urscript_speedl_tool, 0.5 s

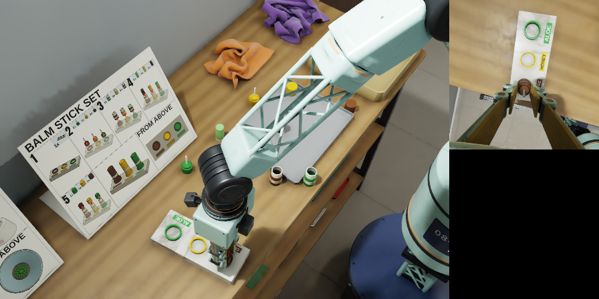R 6 1128 514, 0 100 0, 49 0 87, 31. Camera 1194, 0 81 58, 100 -1 0

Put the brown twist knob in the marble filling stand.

speedl(in_tool([0.001, 0.000, 0.016, 0.00, 0.00, 0.00]), a=5)
rq_move(255)
